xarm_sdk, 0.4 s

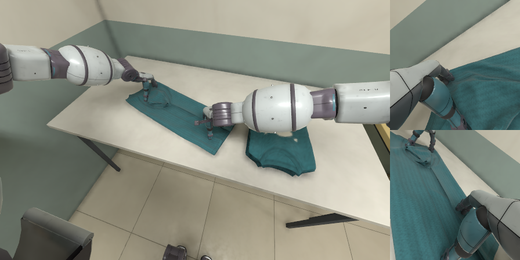R 668 99 822, 2 1 -100, 92 40 2, 117, tips 22 -8 152, 30 129 154, 6 129 155. L 835 528 822, 2 0 -100, -100 -3 -2, 119, tips 22 15 151, 30 -130 154, 5 -130 154. Base. Head 17 53. Camera 183 22 1441, 57 18 -80, 30 -96 0
right.set_servo_cartesian([668.0, 99.3, 822.3, 178.7, -0.2, 113.4])
right.set_gripper_position(837)
right.move_thumb(22.4, -8.3, 152.2)
right.move_index(29.8, 129.3, 153.7)
right.move_middle(5.7, 129.3, 154.7)
left.set_servo_cartesian([835.3, 528.4, 822.3, -179.0, -0.1, -88.1])
left.set_gripper_position(850)
left.move_thumb(21.5, 14.7, 150.6)
left.move_index(30.3, -129.7, 153.6)
left.move_middle(5.4, -129.7, 153.9)
base.move(0.0, 0.0, 0.0)
head.move(17.2, 53.2)

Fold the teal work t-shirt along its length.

right.set_servo_cartesian([653.5, 99.3, 820.3, 178.7, 0.1, 108.3])
right.move_thumb(23.1, -8.4, 152.2)
right.move_index(29.8, 129.4, 153.9)
right.move_middle(4.9, 129.2, 155.1)
left.set_servo_cartesian([856.3, 512.5, 821.3, -178.7, 0.1, -93.4])
left.move_thumb(21.1, 12.9, 151.9)
left.move_index(30.2, -128.6, 153.7)
left.move_middle(6.4, -130.0, 154.6)
base.move(-0.2, 0.0, 0.0)
